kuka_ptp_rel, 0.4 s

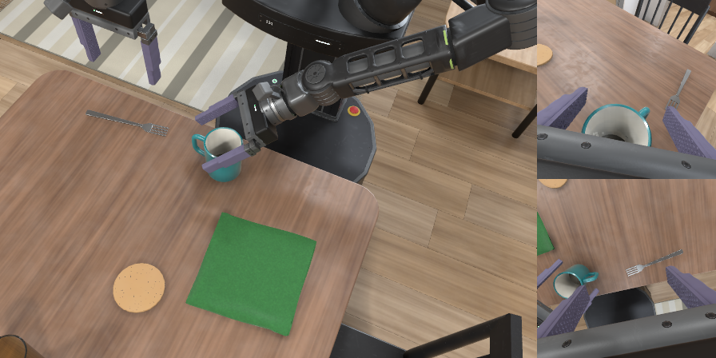R joints -10 28 -2 76 -19 79 12, 579 -188 272, 0 0 -100, 0 -100 0, 110. L joints 38 55 49 122 19 -13 -96, 556 -47 97, 48 -70 -54, -83 -56 0, 109. Torso joints 516. Camera 1056 245 904, -50 -15 -85, -39 92 7

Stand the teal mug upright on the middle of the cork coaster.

L: PTP_REL {A1 0.76, A2 0.97, A3 0.19, A4 -0.02, A5 0.39, A6 -0.26, A7 -1.53}
L: GRIP(110.0)
